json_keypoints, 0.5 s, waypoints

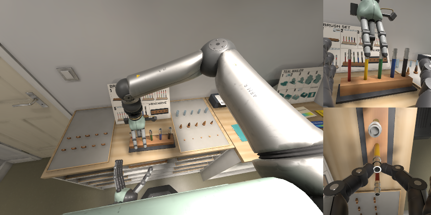R 443 65 162, 0 0 -100, -100 -1 0, 7, tips 0 -13 145, 23 89 139, 0 11 146, -23 89 139. L 268 95 164, 90 -32 31, -33 -94 0, 126, tips 0 76 145, 23 -74 147, 0 -74 147, -23 -74 147. Base. Head -8 48. Camera 130 -10 700, 66 -9 -74, -14 -99 0
{"right": {"points": [442.7, 65.0, 281.9, 456.3, 65.4, 162.0, 429.7, 65.0, 161.9], "thumb": [0.0, -12.9, 145.0], "index": [23.0, 89.5, 139.2], "middle": [0.0, 11.4, 146.0], "ring": [-23.0, 89.3, 139.3]}, "left": {"points": [160.6, 132.7, 126.3, 243.7, 25.9, 163.8, 292.6, 163.6, 163.2], "thumb": [0.0, 75.7, 144.8], "index": [23.0, -73.6, 147.0], "middle": [0.0, -73.8, 146.8], "ring": [-23.0, -73.8, 146.8]}, "base": [0.0, 0.0, 0.000], "head": [-0.140, 0.839]}

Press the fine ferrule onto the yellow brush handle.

{"right": {"points": [442.8, 65.4, 279.2, 453.1, 66.0, 159.2, 433.1, 65.7, 159.2], "thumb": [0.0, -5.0, 141.9], "index": [23.0, 81.2, 144.0], "middle": [0.0, 0.1, 141.8], "ring": [-23.0, 80.5, 144.4]}, "left": {"points": [160.7, 132.6, 126.5, 243.9, 25.7, 163.8, 292.7, 163.4, 163.4], "thumb": [0.0, 75.8, 144.7], "index": [23.0, -74.5, 147.1], "middle": [0.0, -73.4, 146.9], "ring": [-23.0, -73.4, 146.9]}, "base": [0.0, -0.1, 0.000]}
